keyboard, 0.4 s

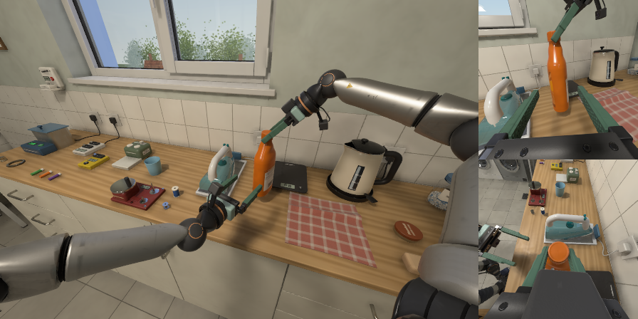R 93 241 522, -62 75 23, 35 0 94, 38. L 22 351 415, 56 7 83, 83 0 -56, 80. Camera 524, 0 54 84, 100 0 0

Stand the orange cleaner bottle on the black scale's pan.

R> d20 f1 w19 e4 x38
